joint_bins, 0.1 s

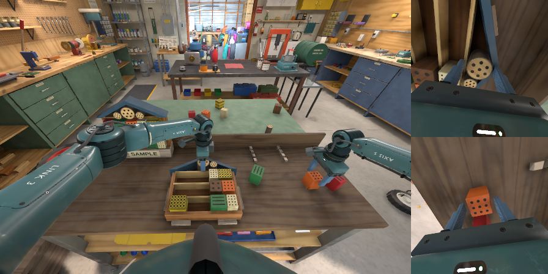R joints 64 64 -79 73 -97 74 -84, 479 -470 68, 0 0 -100, 100 7 0, 64. L joints 79 4 -98 56 -95 76 -36, 545 12 78, 0 0 -100, 100 1 0, 65. Torso joints 468. Base. Head 0 40. Camera 114 0 586, 77 0 -64, 0 -100 0

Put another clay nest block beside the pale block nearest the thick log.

127 128 128 127 128 127 128 56 131 130 129 132 129 131 130 152 128 128 128 128 128 128
